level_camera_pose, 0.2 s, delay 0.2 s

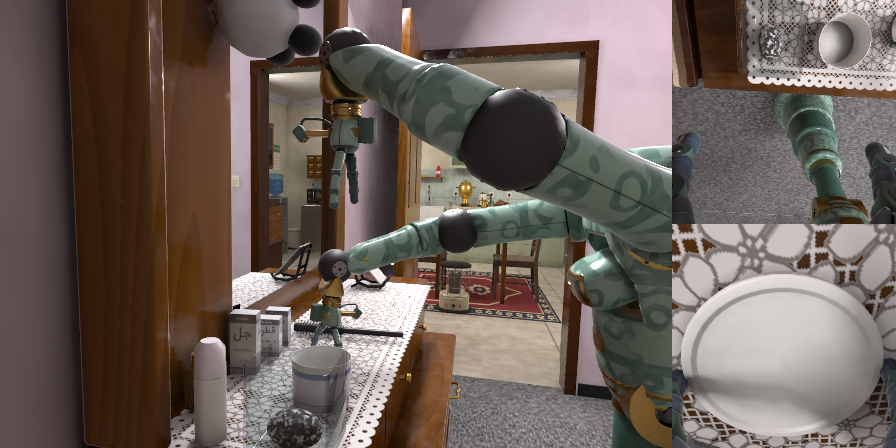R -14 344 882, -9 99 -5, 48 0 -88, 83, tips 0 -55 93, 0 54 94. L 12 28 594, 0 100 0, 28 0 96, 83, tips 0 50 96, 0 -49 97. Camera 352, 0 10 99, 100 -1 0
R496586471491599495548500412083t500500500i500500500 L503507398500600500528500596083t500500500i500500500

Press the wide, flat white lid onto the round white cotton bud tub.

Rt500512505i500480506
